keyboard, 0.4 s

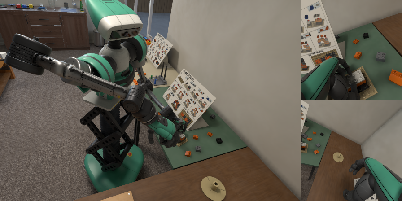R 92 492 406, 0 100 0, 100 0 -3, 50, tips 15 14 124, 24 79 125, 7 79 125, -10 41 66, -21 39 59. L 285 838 764, 14 96 -24, -81 -3 -58, 16, tips 18 -25 107, 18 -67 108, 6 -45 64, -10 -43 57, -22 -42 52. Base. Camera 884, 7 60 79, 99 -11 0

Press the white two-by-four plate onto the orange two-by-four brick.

R> x1 L> f6 x15
